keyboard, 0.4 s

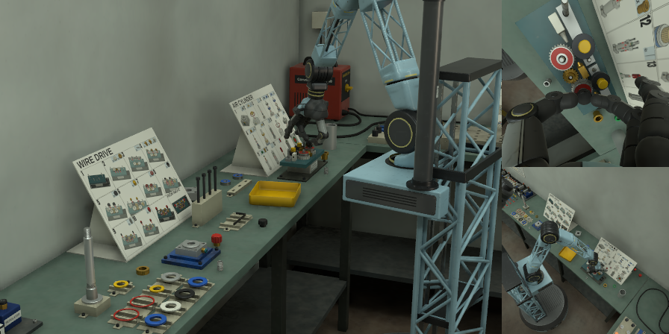R 214 702 2700, -10 99 12, -60 -16 79, 19, tips 0 -24 157, 30 95 176, 0 19 160, -30 105 172. Base. Camera 809, 0 28 96, 100 1 0

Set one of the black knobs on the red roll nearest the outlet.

> d2 k2 e33 l1 x15
